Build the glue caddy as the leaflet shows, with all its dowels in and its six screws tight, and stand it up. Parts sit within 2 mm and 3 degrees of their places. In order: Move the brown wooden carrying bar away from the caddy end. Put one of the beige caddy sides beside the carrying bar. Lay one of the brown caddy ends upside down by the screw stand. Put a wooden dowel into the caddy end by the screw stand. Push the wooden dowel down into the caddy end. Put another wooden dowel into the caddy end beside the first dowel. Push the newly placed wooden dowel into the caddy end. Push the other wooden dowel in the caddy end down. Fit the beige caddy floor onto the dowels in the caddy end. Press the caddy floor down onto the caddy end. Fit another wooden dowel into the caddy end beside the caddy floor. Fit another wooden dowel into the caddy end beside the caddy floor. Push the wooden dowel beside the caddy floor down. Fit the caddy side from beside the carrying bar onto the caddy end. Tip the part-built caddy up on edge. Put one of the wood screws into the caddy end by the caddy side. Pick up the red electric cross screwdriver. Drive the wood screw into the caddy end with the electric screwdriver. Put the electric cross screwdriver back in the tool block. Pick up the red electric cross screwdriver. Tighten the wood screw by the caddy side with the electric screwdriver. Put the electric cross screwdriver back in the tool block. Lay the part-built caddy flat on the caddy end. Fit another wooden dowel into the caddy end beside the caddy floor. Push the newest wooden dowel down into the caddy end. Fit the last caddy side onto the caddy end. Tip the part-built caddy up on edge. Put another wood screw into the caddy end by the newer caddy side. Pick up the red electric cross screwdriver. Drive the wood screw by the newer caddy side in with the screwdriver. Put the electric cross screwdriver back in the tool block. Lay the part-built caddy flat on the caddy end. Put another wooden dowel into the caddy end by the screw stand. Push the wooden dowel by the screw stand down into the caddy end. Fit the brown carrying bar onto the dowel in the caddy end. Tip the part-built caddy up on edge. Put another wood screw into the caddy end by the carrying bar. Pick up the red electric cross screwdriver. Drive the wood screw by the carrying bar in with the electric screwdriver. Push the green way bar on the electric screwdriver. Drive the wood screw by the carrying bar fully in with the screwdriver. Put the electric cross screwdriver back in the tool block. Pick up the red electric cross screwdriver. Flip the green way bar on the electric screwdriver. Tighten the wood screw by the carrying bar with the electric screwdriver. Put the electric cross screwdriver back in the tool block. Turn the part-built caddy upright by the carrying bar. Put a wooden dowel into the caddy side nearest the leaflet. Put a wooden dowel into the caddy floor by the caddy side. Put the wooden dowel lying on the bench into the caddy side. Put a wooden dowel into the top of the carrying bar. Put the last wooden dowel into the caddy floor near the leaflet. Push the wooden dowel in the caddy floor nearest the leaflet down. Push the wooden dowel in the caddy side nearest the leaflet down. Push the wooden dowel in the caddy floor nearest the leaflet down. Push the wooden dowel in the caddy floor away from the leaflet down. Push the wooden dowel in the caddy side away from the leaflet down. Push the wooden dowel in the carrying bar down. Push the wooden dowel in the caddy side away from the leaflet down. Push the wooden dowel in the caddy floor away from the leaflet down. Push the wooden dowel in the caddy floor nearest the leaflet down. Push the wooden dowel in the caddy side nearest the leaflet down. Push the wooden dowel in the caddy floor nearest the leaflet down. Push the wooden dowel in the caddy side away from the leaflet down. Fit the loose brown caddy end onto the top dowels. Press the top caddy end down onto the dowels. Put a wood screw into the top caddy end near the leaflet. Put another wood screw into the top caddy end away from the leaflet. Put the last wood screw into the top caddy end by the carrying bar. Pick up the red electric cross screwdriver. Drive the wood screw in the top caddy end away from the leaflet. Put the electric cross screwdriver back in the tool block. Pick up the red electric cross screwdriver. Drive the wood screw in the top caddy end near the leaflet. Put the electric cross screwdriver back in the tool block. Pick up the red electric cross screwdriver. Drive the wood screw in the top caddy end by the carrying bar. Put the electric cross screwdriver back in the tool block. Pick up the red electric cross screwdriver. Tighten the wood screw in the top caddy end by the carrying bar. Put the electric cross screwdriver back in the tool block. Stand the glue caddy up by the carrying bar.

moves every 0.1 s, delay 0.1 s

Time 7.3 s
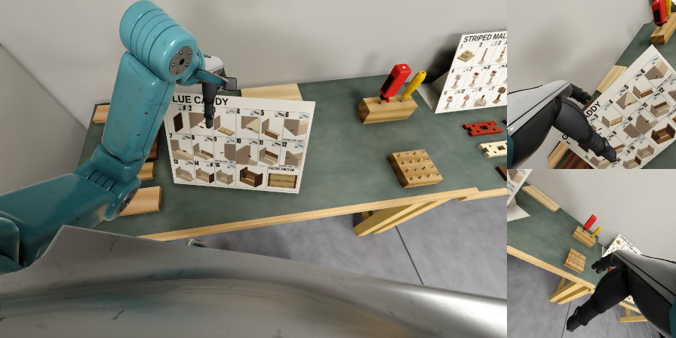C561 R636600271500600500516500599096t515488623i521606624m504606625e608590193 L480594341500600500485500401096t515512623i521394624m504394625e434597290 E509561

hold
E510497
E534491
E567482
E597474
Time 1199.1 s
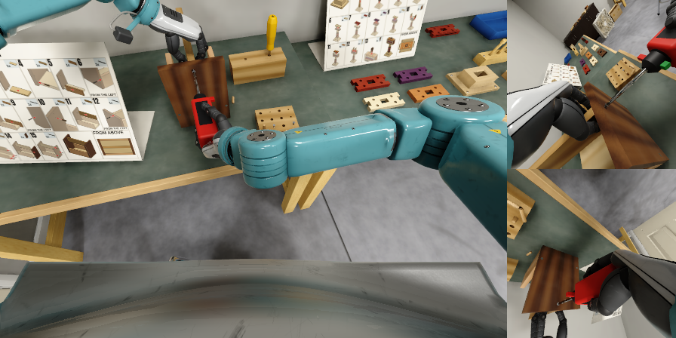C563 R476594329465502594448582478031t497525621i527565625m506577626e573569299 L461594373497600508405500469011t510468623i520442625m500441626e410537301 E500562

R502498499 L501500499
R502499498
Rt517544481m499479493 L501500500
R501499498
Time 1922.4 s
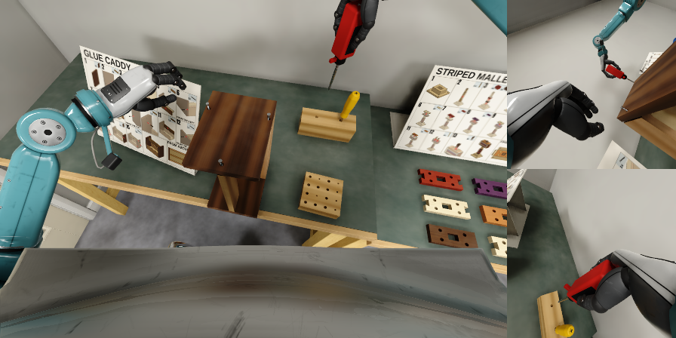C564 R556570374500600500454500589035t515521624i521572625m504572625e607540295 L462581340542565563438572468021t515471624i521436626m504435625e403595244 E500562

R487475485500492500500 L514500505
R483476481500491500500 L514500505
R479479480500491500500 L515499505
R476482480500490501500 L515500505
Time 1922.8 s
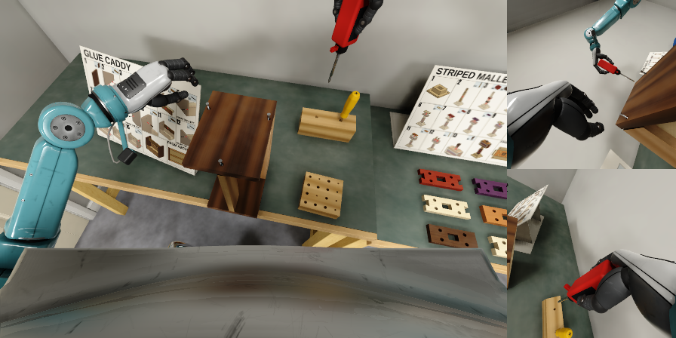C564 R550559367501600500443500582035t515521624i521572625m504572625e607536296 L469581343542565563438572467021t515471624i521436626m504435625e407597248 E500562

R476484479499490501500 L515500505
R478485478499491500500 L514501505
R479484478500491500500e497491502 L513500505
R479483479500490500500 L514500505e514504507
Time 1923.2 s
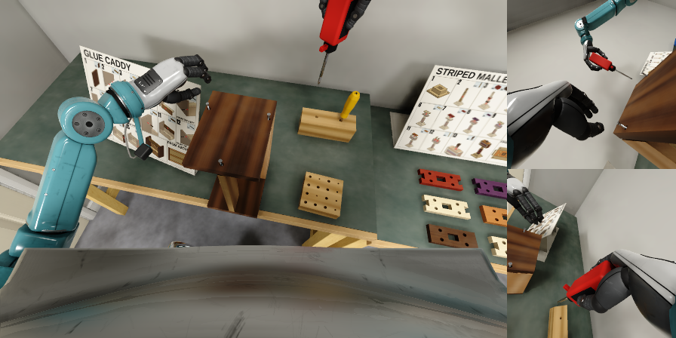C564 R542554359500600500433500575035t515521624i521572625m504572625e606535297 L474581345542565563438572468021t515471624i521436626m504435625e411598251 E500562

R478483479499490500500 L514500504e515505508
R476484478499491500500 L514499505
R476483479500491500500 L512498504
R478485480500491500500 L509500503
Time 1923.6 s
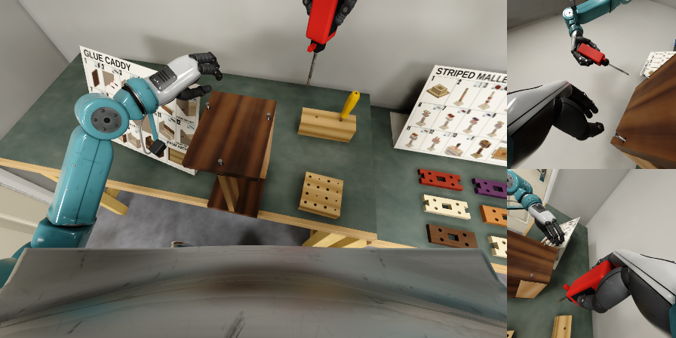C564 R532547350500600500423500564035t515521624i521572625m504572625e603532299 L480581347542565563438572468021t515471624i521436626m504435625e417600254 E500562

R478490481500491501500 L506500502
R477497481500492500500 L504499501
R476503482500493500500
R475506483500493500500
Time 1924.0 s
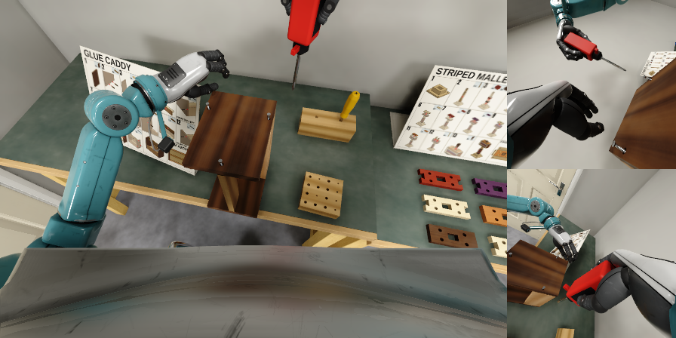C564 R521543340501600500415500553035t515521624i521572625m504572625e597530302 L484581348542565563438572467021t515471624i521436626m504435625e420600256 E500562

R478508486499494500500e492502504
R483508489499496500500
R488505493500497501500
R492503496
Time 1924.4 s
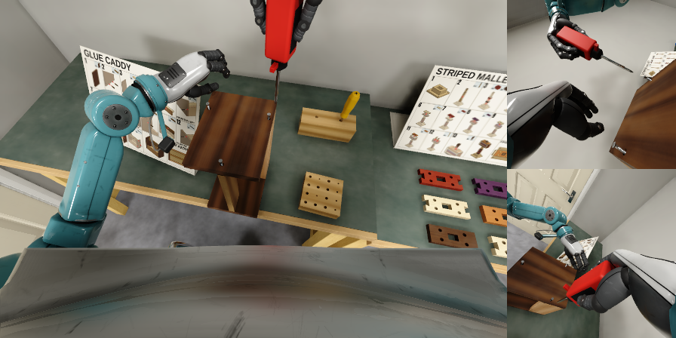C564 R513546335501600500411501546035t515521624i521572625m504572625e595531303 L484581348542565563438572468021t515471624i521436626m504435625e420600256 E500562

R496501498500499500500
hold
hold
hold
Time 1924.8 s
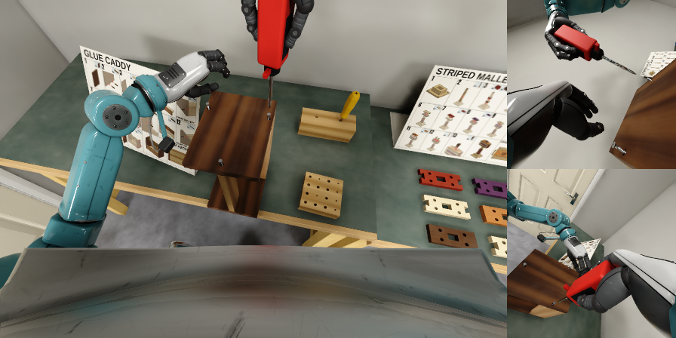C564 R511548334500600500411500545035t515521624i521572625m504572625e593531304 L483581348542565563438572468021t515471624i521436626m504435625e420600255 E500562

hold
R500501499
R499503499
R499505499
R500504499
R500503498
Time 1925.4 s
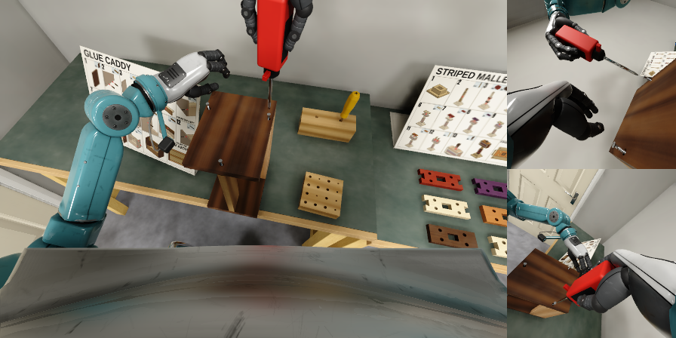C564 R511549334500600500411500545035t515521624i521572625m504572625e594533303 L483581348542565563438572468021t515471624i521436626m504435625e420600255 E500562

R500502498
R500502499
hold
hold
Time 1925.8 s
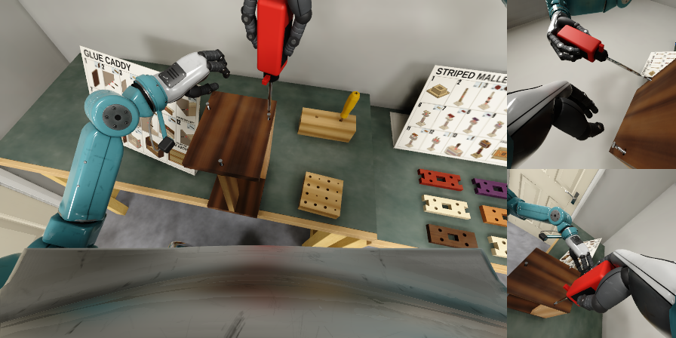C564 R511551333500600500411500545035t515521624i521572625m504572625e594533303 L483581348542565563438572468021t515471624i521436626m504435625e420600256 E500562

hold
hold
R501499499
R501500499
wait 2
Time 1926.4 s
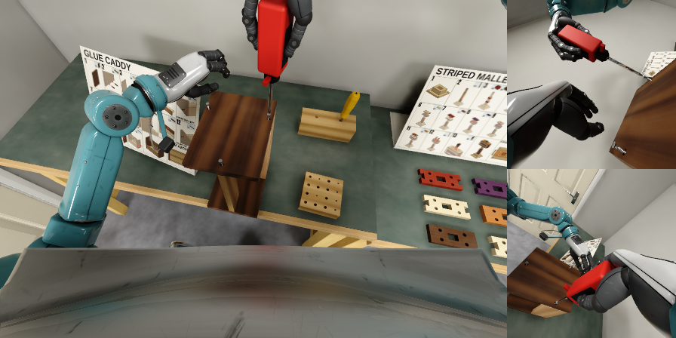C564 R511551333500600500411500545035t515521624i521572625m504572625e594533303 L483581348542565563438572468021t515471624i521436626m504435625e420600255 E500562

hold
hold
hold
R499499499
R499498499
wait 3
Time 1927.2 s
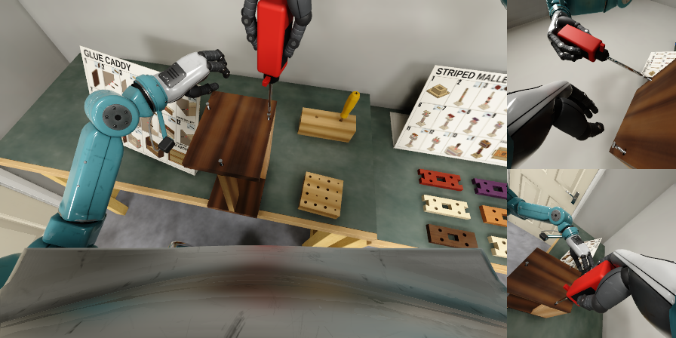C564 R511551333500600500411500545035t515521624i521572625m504572625e594533303 L483581348542565563438572468021t515471624i521436626m504435625e420600255 E500562

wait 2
R500501500t505544481i499471489m500483494
R500502500t506546479i499469489
R501502500t506547478i499469488m501482493
R501501500
R501501500
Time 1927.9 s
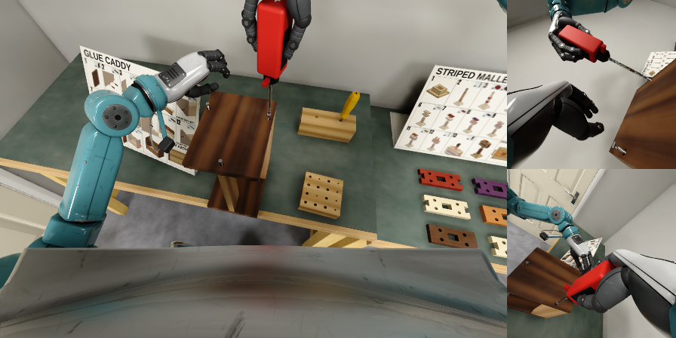C564 R511552333500600500411500545035t516522624i519572625m504572625e594534303 L483581348542565563438572468021t515471624i521436626m504435625e420600255 E500562

R500501500
R499501500
hold
Rt503546479i502468488
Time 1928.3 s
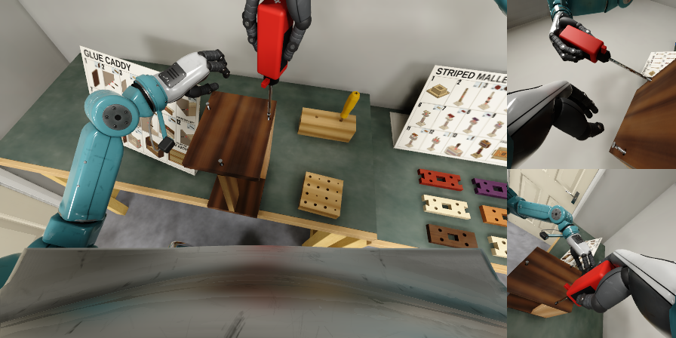C563 R511552333500600500411500545034t517522624i518572625m504571625e594534303 L483581348542565563438572468021t515471624i521436626m504435625e420600256 E500562

hold
hold
Rt504547478i495470488
hold
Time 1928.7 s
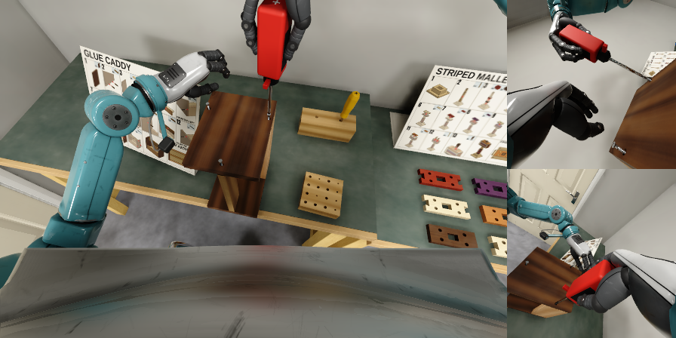C563 R511552333500600500411500545035t514521624i525571625m506572625e594534303 L483581348542565563438572468021t515471624i521436626m504435625e420600256 E500562

R500501500
R501502499
Rt506547478i504468488m501483494
R500503500
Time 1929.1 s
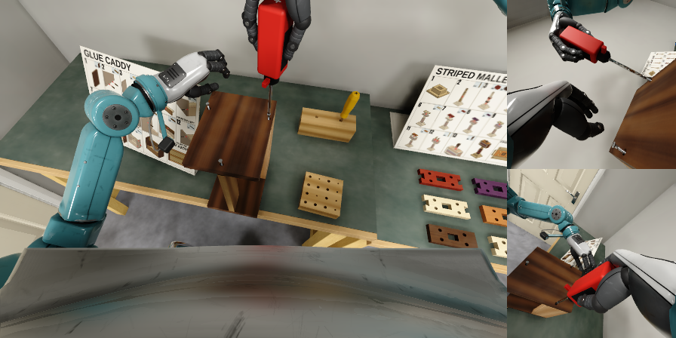C563 R511552333500600500411500545035t515522624i517572625m503571625e595534303 L483581348542565563438572468021t515471624i521436626m504435625e420600256 E500562

R500504501
R501505501i490475490m499481493
hold
R501506500t512548478i491475490
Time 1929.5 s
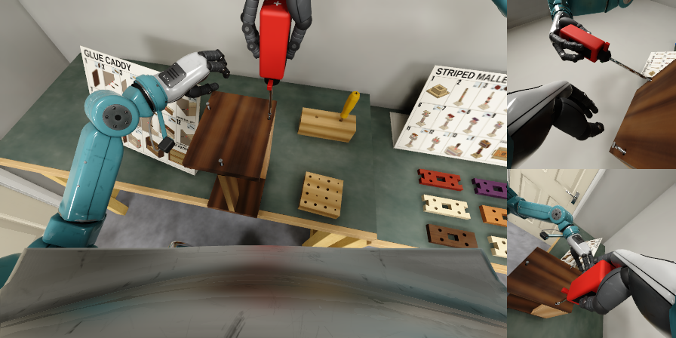C562 R506553331500600500411500545035t510521624i526569625m506573625e590536301 L479582347543565563438572468021t515471624i521436626m504435625e414601255 E500562

Rt514548478i497472489
hold
hold
hold
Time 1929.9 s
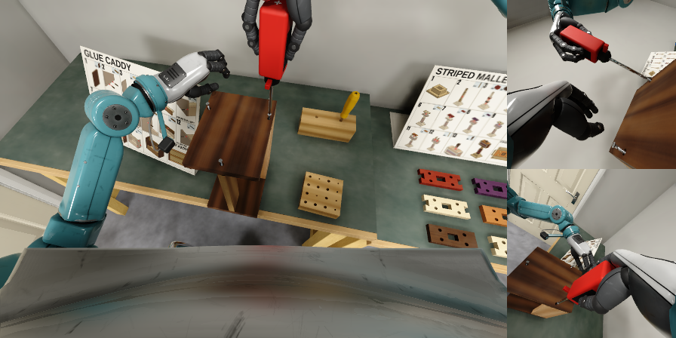C562 R506554331500600500411500545035t514521624i523570625m504572625e590536301 L479582347543565563438572468021t515471624i521436626m504435625e414601255 E500562

hold
Rm500483494
hold
hold
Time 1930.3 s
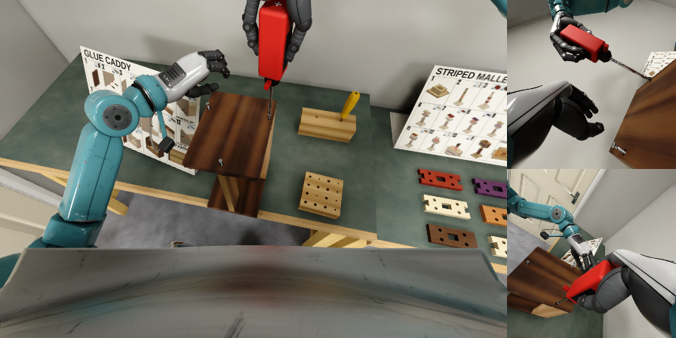C562 R506554331500600500411500545035t515521624i523570625m503571625e590536301 L479582347543565563438572468021t515471624i521436626m504435625e414601255 E500562

hold
hold
hold
hold
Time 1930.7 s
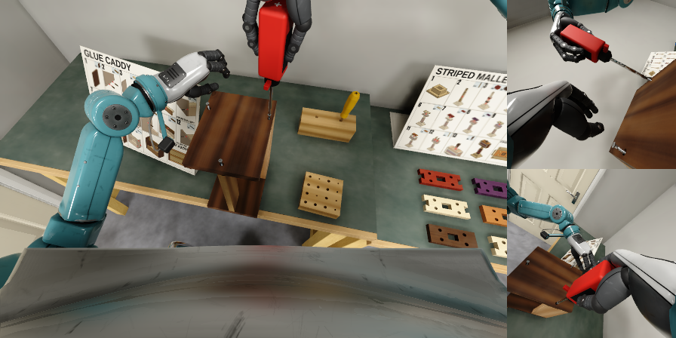C562 R506554331500600500411500545035t515521624i523570625m503571625e590536301 L479582347543565563438572468021t515471624i521436626m504435625e414601255 E500562

hold
hold
hold
hold
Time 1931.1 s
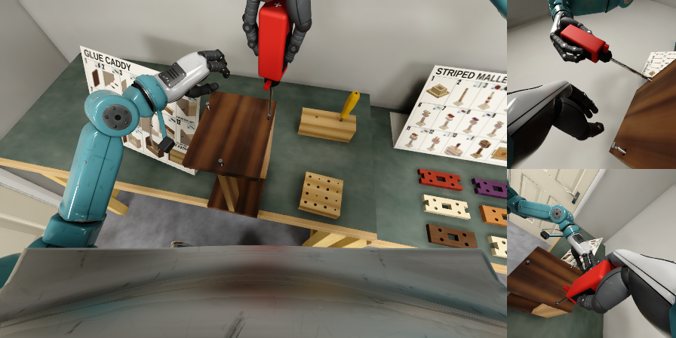C562 R506554331500600500411500545035t515521624i523570625m503571625e590536301 L479582347543565563438572468021t515471624i521436626m504435625e414601255 E500562

hold
hold
hold
hold
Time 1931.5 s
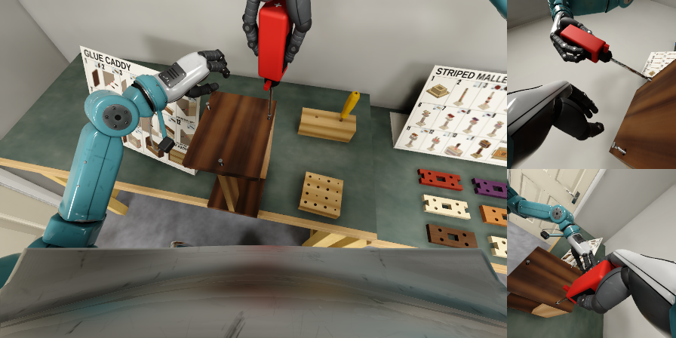C562 R506554331500600500411500545035t515521624i523570625m503571625e590536301 L479582347543565563438572468021t515471624i521436626m504435625e414601255 E500562

hold
hold
hold
Rt509549477i497470488
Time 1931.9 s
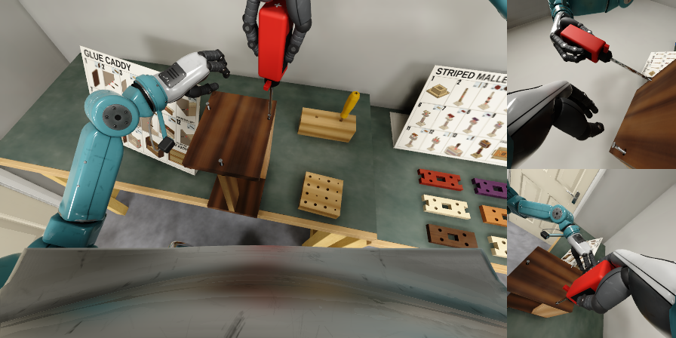C562 R506554331500600500411500545035t515521624i523570625m503571625e590536301 L479582347543565563438572468021t515471624i521436626m504435625e414601255 E500562

hold
hold
R500503501i504470489m502486495
Rt502548478m502488496
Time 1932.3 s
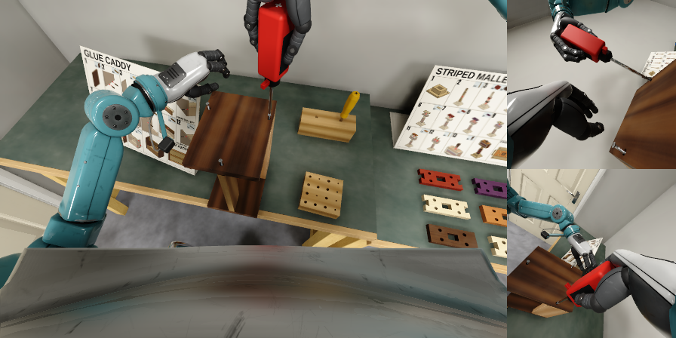C562 R506554331500600500411500545033t521521624i515571624m502568624e590536301 L479582347543565563438572468021t515471624i521436626m504435625e414601255 E500562

hold
Rt499548478
hold
hold
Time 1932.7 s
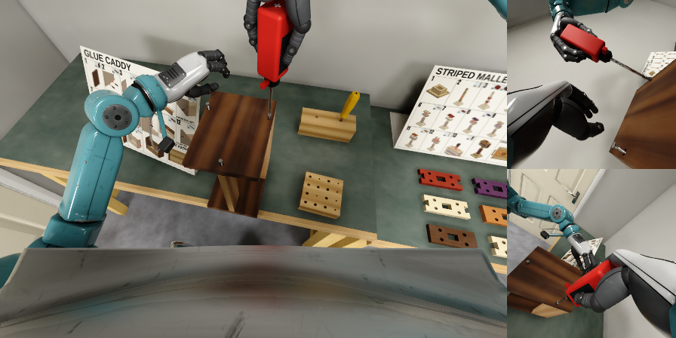C562 R506554331500600500411500545034t521521624i516571625m502569625e590536301 L479582347543565563438572468021t515471624i521436626m504435625e414601255 E500562

Rt500548478i504469488
hold
Rt501547479m502485495
hold
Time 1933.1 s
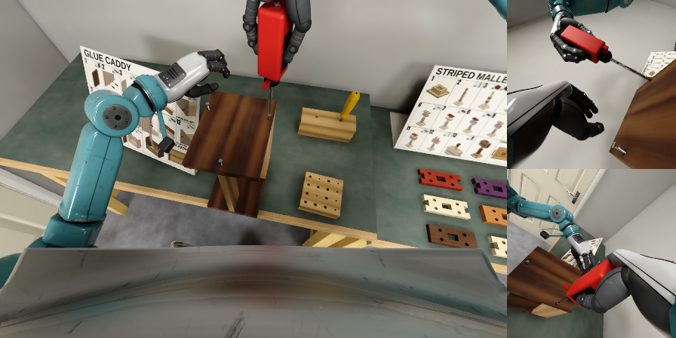C562 R506554331500600500411500545035t515521624i522571625m503572625e590536301 L479582347543565563438572468021t515471624i521436626m504435625e414601255 E500562

Rm500481493
hold
Rt512546479i497471488
hold
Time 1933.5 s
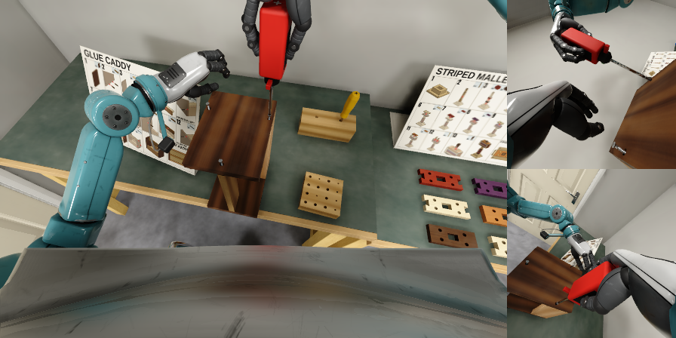C562 R506554331500600500411500545035t509522624i523570625m505573626e590536301 L479582347543565563438572468021t515471624i521436626m504435625e414601255 E500562

Rt513547479
hold
hold
R500504500t512547479
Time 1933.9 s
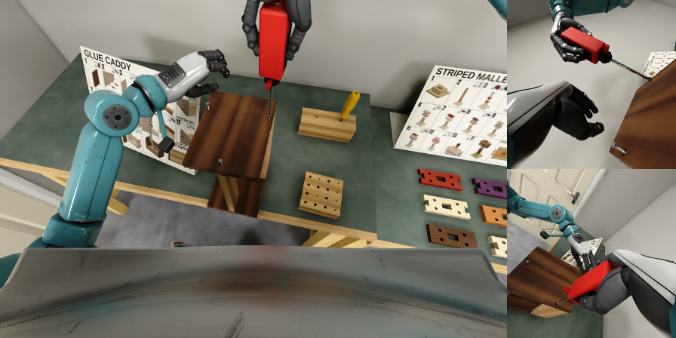C562 R506554331500600500411500545035t511521624i523570625m504573625e590536301 L479582347543565563438572468021t515471624i521436626m504435625e414601255 E500562

hold
R500505500
R500506500t512548478i497470488
R500507500
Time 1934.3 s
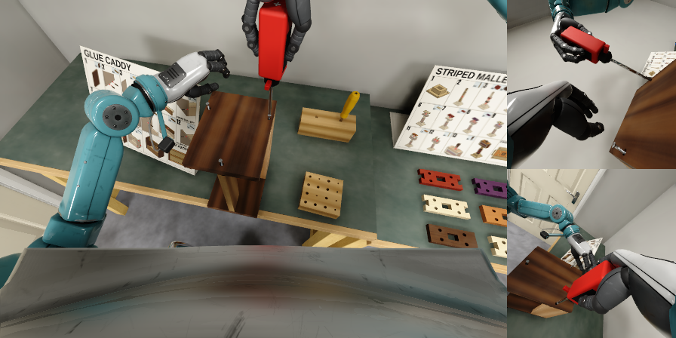C562 R506554331500600500411500545035t513521624i523570625m504573625e590536301 L479582347543565563438572468021t515471624i521436626m504435625e414601255 E500562

hold
hold
hold
R500507500t512548478i490471488
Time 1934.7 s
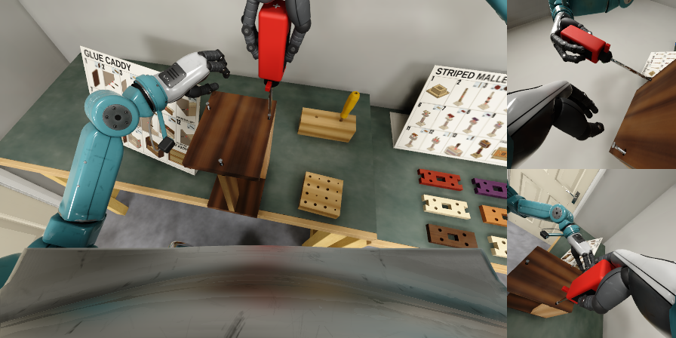C562 R506554331500600500411500545035t514521624i530569625m505573625e590536301 L479582347543565563438572468021t515471624i521436626m504435625e414601255 E500562

hold
hold
Ri505471489m502486494
hold
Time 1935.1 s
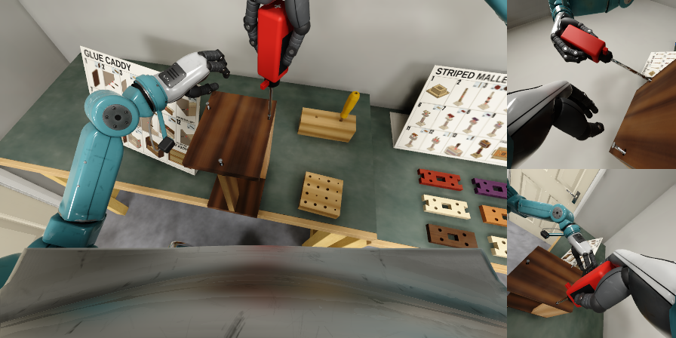C562 R506555331500600500411500545033t524521624i515570624m502567624e590536301 L479582347543565563438572468021t515471624i521436626m504435625e414601255 E500562

Rt499548478i504470489m502489496
hold
hold
Rt502547478m500485494
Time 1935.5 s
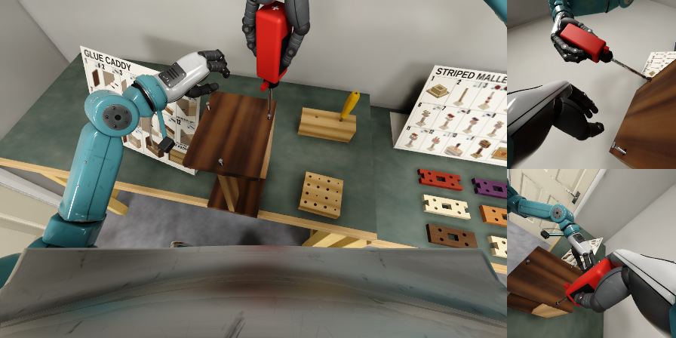C562 R506555331500600500411500545034t520521624i521571625m504570625e590536301 L479582347543565563438572468021t515471624i521436626m504435625e414601255 E500562

hold
hold
hold
Rt508547479i498469488m501482494
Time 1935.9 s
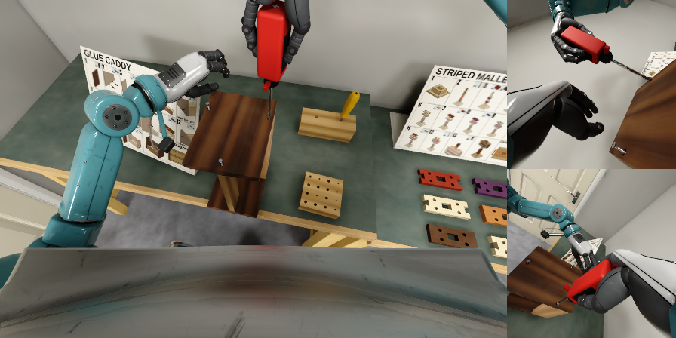C562 R506555331500600500411500545035t514522624i522571625m504572625e590536301 L479582347543565563438572468021t515471624i521436626m504435625e414601255 E500562

hold
hold
hold
hold
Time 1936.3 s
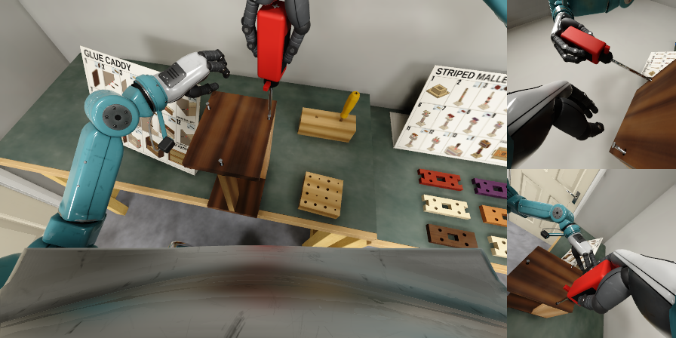C562 R506555331500600500411500545035t514522624i522571625m505573625e590536301 L479582347543565563438572468021t515471624i521436626m504435625e414601255 E500562

hold
hold
Rt510547479m500481493
hold
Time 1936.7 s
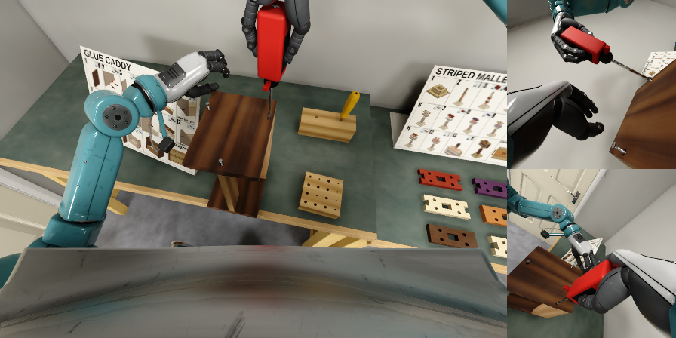C562 R506555331500600500411500545035t514522624i522571625m505573625e590536301 L479582347543565563438572468021t515471624i521436626m504435625e414601255 E500562

hold
hold
hold
hold
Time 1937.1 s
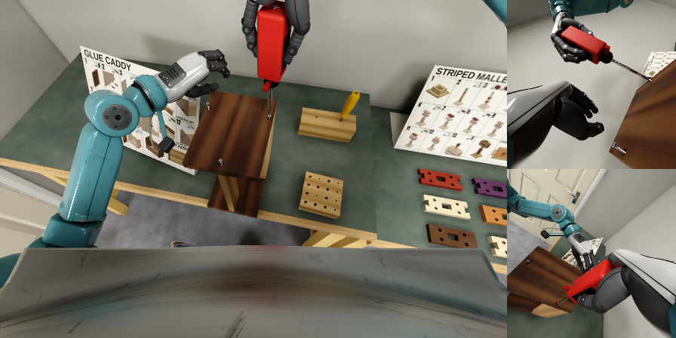C562 R506555331500600500411500545035t515522624i521571625m505572625e590536301 L479582347543565563438572468021t515471624i521436626m504435625e414601255 E500562

hold
hold
hold
hold
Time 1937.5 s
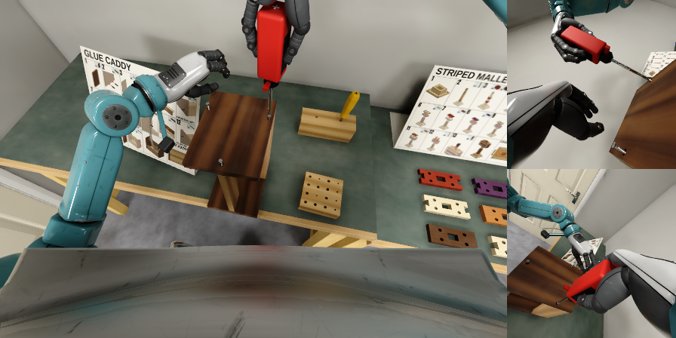C562 R506555331500600500411500545035t516522624i521571625m505572625e590536301 L479582347543565563438572468021t515471624i521436626m504435625e414601255 E500562

hold
hold
hold
hold
